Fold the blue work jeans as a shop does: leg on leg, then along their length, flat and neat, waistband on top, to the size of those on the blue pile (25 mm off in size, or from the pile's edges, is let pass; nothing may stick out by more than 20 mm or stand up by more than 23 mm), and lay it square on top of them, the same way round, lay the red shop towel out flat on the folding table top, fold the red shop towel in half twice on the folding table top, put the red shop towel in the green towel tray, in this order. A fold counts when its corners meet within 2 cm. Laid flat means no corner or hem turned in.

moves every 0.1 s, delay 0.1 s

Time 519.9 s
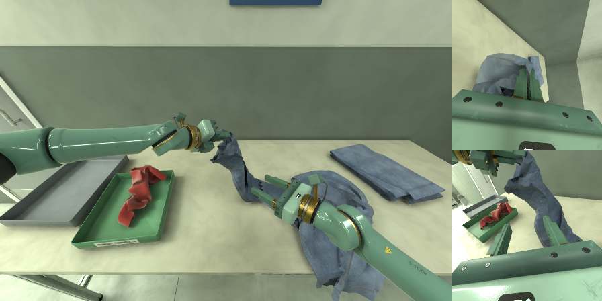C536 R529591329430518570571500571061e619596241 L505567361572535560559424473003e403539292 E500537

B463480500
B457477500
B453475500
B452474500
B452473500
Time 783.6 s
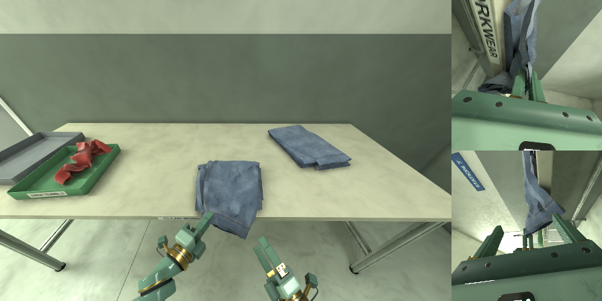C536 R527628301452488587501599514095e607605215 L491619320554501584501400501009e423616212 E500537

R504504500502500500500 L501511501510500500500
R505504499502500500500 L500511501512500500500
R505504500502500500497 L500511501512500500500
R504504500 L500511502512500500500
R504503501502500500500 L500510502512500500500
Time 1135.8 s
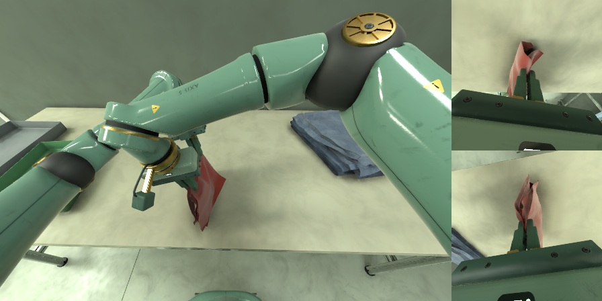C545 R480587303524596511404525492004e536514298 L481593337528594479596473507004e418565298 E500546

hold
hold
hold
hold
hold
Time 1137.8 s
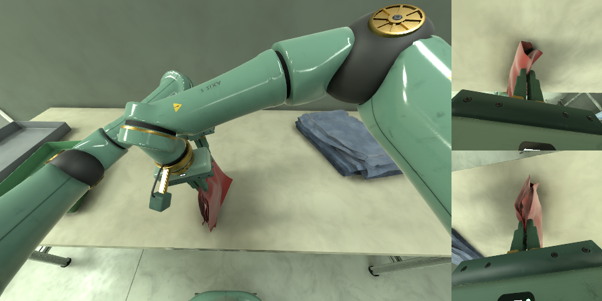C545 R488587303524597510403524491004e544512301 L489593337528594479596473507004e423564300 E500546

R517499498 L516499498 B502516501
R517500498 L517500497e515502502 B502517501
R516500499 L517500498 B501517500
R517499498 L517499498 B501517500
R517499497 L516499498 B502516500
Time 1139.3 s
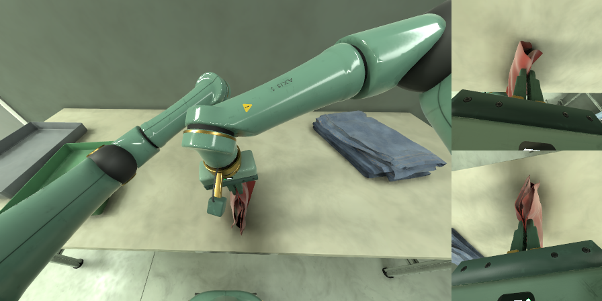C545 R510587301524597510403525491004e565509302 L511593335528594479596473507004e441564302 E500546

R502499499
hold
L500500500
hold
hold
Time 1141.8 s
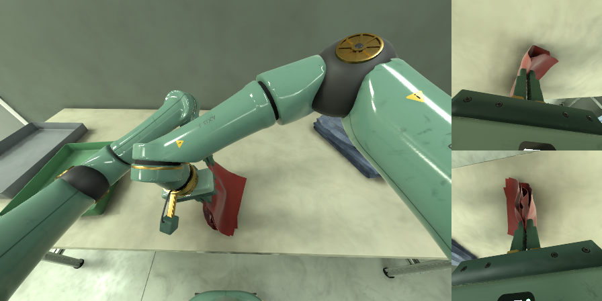C545 R489599301526595516404528493004e540518301 L491602335530594484595470506004e423573295 E500546

R492507500501500500500 L491506500502500501500
R484515500503500501500 L483512500503500501500
R479519500504500501500 L478517500503500501500
R478521501503500501500 L478518500503500501500e488516486
R479522500503500502500 L480518500503500501500
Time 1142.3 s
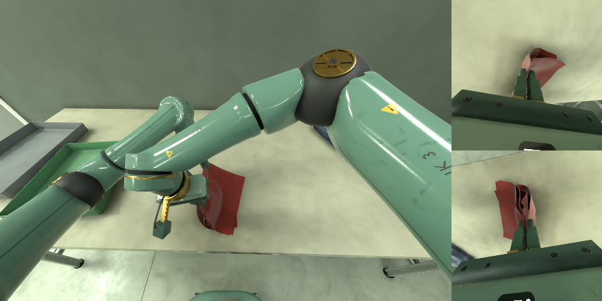C545 R482605301526595519404528494004e531524299 L484608335529595488596472505004e417578291 E500546

R480523498504500502500e484525496 L481518500503500502500
R481522499504500502500e488531498 L480518500504500502500
R480521500503499502500e492542499 L480518499504500502500
R479521501503499502500e497555498 L479518499503500502500
R481520500504500502500e499561493 L480516500503500502500
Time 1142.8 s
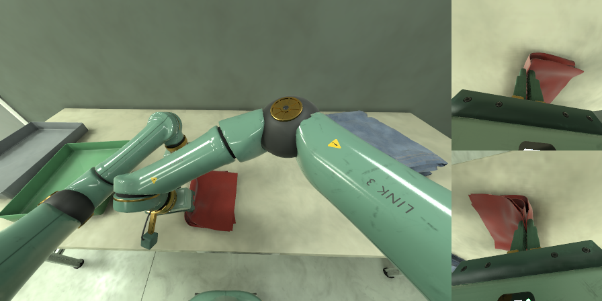C545 R471617301523594524403525495004e525543297 L473618335526596494597474503004e412585283 E500546

R489513499e500542493 L487510499
L496504499
hold
R500502500
hold
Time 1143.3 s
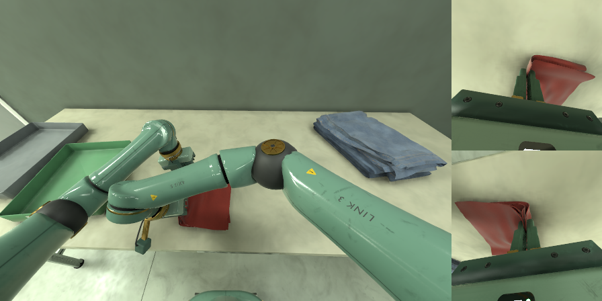C545 R467621301522594527403524496004e524554296 L469622335525597496597475503005e410586281 E500546

R500502499500500501515 L500500499500500500514
R499501500500500504511 L498499500500500500510
R497499500499500507521 L496498500500500500525
R494496499499500507500 L495497500
R493497499500500507519 L493498499500500500526
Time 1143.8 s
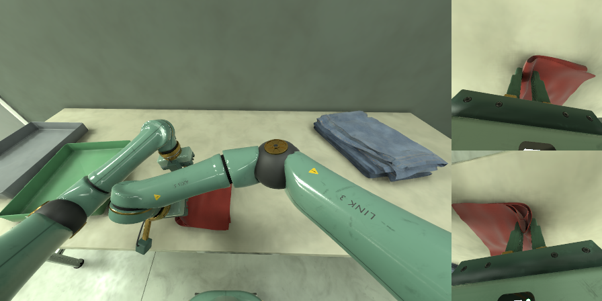C545 R466621301516595527402518496030e527555297 L468622335525597495597475503019e409586281 E500546

R492497499500500507500 L492498499
R492495499500500507500 L492497500
R494485500 L494494500
R497474501500500502500 L496491499
R502469500 L497489499
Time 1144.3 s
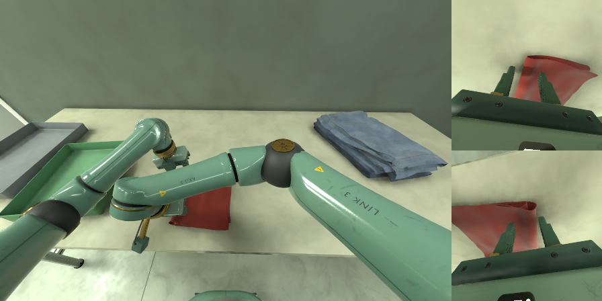C545 R462616301507596527400508496045e529553298 L464620335525597495597475503045e406584280 E500546

R508471499 L499488499
R511479499500500501500e512482508 L499487500
R513487499500500502500 L500488500
R514491499499500503500e518491508 L500488500
R515492500499500503500 L501488500
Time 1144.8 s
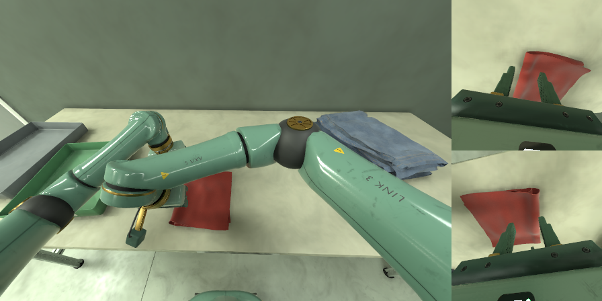C545 R467605300504596526400505496045e536544303 L463613334525597495597475503045e404580282 E500546

R518492501499500503500 L502488499
R520493501499500503500 L503488499
R522494500499500503500 L503489500
R524495499499500503500 L502489500
R527495500499500503500 L502489500500500501500
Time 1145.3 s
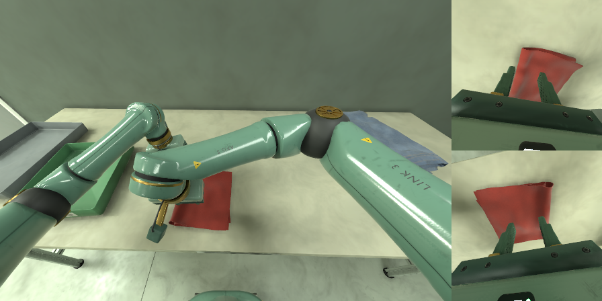C545 R478601301497597525400498495045e550543306 L464607335525597495597475503045e404577284 E500546

R530494501499500503500 L503489500
R532495501500501503500e538503501 L504489500500500501500
R534496501500501503500 L504488500500500501500
R536496500499500503500 L504488500
R538496499499500503500 L504489500500500501500
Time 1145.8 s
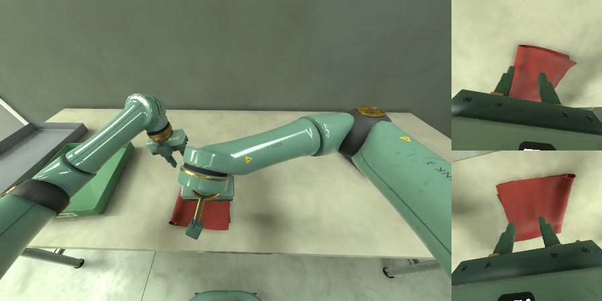C545 R494599302491597524400492496045e571544307 L466602335523597496597477503045e404573288 E500546

R540496499499500503500 L504488500
R542497500499500503500e549503487 L504488500500500501500
R545499501499500502500 L504489500
R544501502499500502500 L504490501
R528500501
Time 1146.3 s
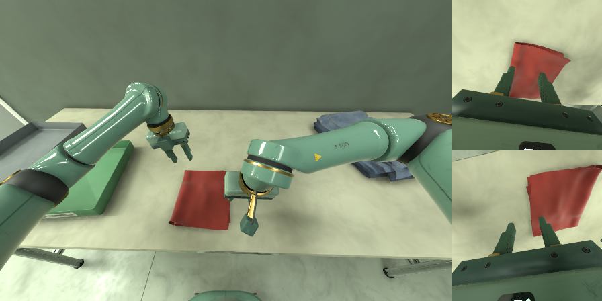C545 R517597302485596522401486496045e599544299 L468596335522597496598478503045e405568290 E500546

R510500499
L499500500
hold
hold
hold
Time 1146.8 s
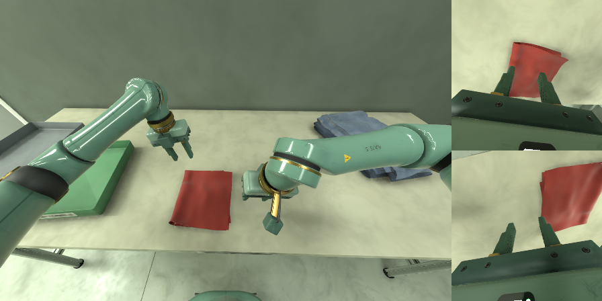C545 R522597302485596522401485496045e602544297 L468595335522597495598478503045e405567291 E500546

R494500513499500501492 L502505500500500499492
R488501526498500501484 L505511500500500498484
R487503531497500501500 L506514501500500498500e507516496
R487504530497500501492 L506514501500500498491
R488506528498501501500 L506513500500500497500
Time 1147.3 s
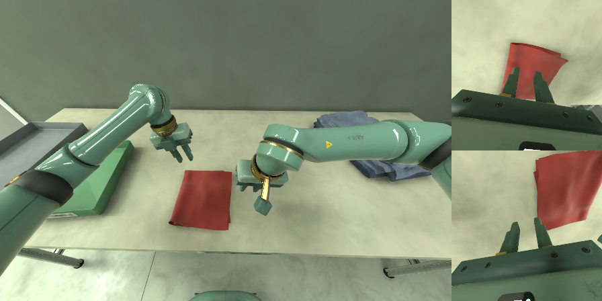C545 R517598313484597518401484497021e597545299 L470599336524597495597476503019e408573289 E500546

R487507527498501501492 L506512500501500497492
R486509527497500501500e484509506 L506513500501500497500
R486510527497500501495 L506512500500500497495
R486511525498500501500 L505512500500500498500
R486510523498500501494 L504512500500500498495
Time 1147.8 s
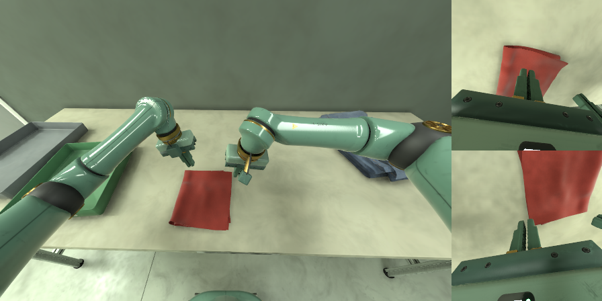C545 R510603327483598513402483498006e588549303 L473606336529596495596471503003e410579287 E500546

R485511522 L504512499500500498500
R484512521499501501500 L503513499
R484515520 L503513499501500499500
R485518519 L503513499
R485521517 L502512499
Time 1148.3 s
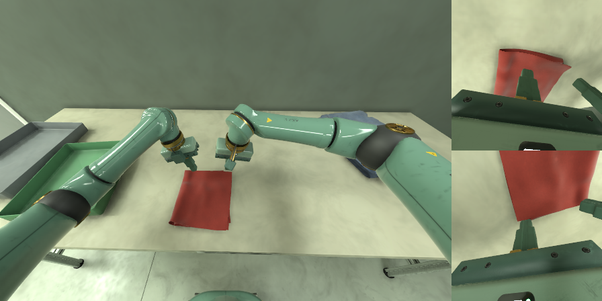C545 R502611339482598510402482500000e577553305 L475613336532595496595468502000e412584284 E500546

R486521514 L501511499
R491513508 L500507499
hold
R500500500
hold
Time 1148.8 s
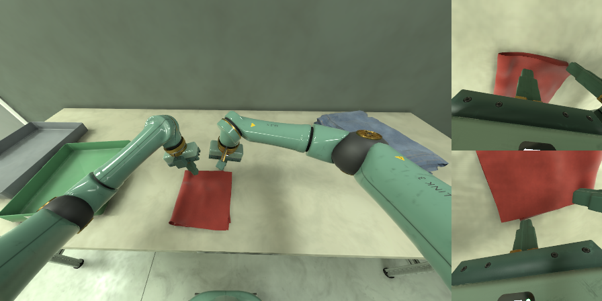C545 R497618344482598510402482499000e571556305 L475617336532595496595468503000e413586283 E500546

L500500500
R499501501 L501501501
R499502502 L502502501
R499504502 L501503501
R499504501500499499500 L500504501
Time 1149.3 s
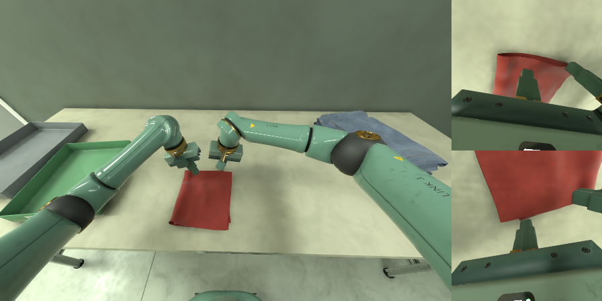C545 R497618345482598511402481500000e570557305 L476618336532595496595468503000e414586283 E500546

R499504501 L500504502
R499503501 L501504502
hold
R500500500
hold
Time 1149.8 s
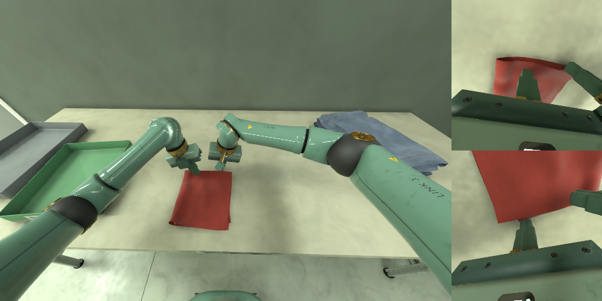C545 R496620346482598510402482499000e569557305 L476620337532595496595468503000e415587283 E500546

hold
R500502499 L500501499
R500505499 L500503499
R499506499 L500503499
R499505500 L500503500
R500505500 L499503500
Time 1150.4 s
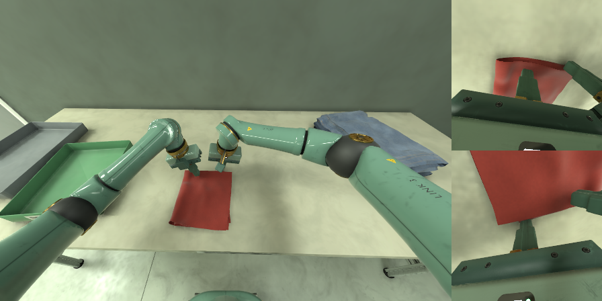C545 R496622345482598510402482499000e568559305 L476621337532595496595468502000e415587283 E500546

R500506500 L499503499
R500506500 L500504499
R501507500 L500504499
hold
hold
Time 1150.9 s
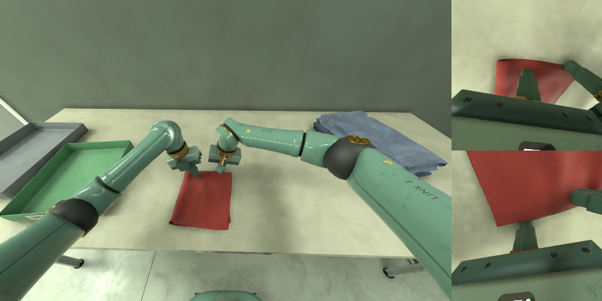C545 R496624346482598511402482499000e568559305 L476623337532595496595468502000e415588282 E500546

L498501501
L497501501
L496501501
L495501500499500501500e500501498
Re500507497 L494501500
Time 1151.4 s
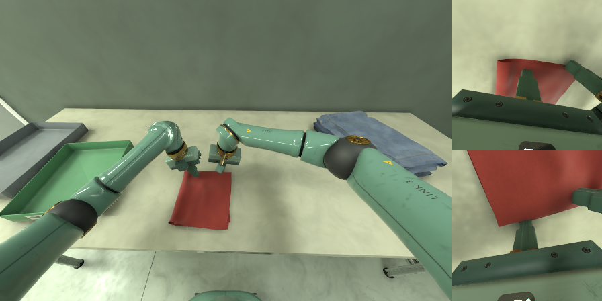C545 R496624346482598510402482499000e568559305 L475623337532595496595468502000e414588282 E500546

L494501501
L494501501
L494500501
L494500501
L495501501
